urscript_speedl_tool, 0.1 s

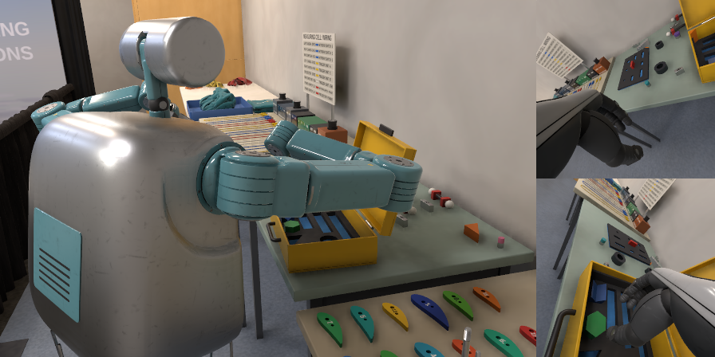R 51 443 1102, 0 100 3, 39 -3 92, 43, tips 15 18 125, 22 76 126, 4 75 125. L -238 364 1289, 0 100 0, -67 0 -74, 36, tips 15 -21 124, 21 -72 125, 4 -72 125. Base. Camera 1347, -1 33 95, 100 5 0

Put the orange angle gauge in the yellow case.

speedl(in_tool([-0.031, -0.014, -0.001, 0.00, 0.00, 0.13]), a=5) # right
rq_move(141) # right
set_thumb([0.000, 0.000, 0.000]) # right
set_index([0.000, 0.000, 0.000]) # right
set_middle([0.000, 0.000, 0.000]) # right
speedl(in_tool([0.000, 0.000, 0.000, 0.00, 0.00, 0.00]), a=5) # left
rq_move(159) # left
set_thumb([0.000, 0.000, 0.000]) # left
set_index([0.000, 0.000, 0.000]) # left
set_middle([0.000, 0.000, 0.000]) # left
set_base([0.000, 0.000, 0.00])
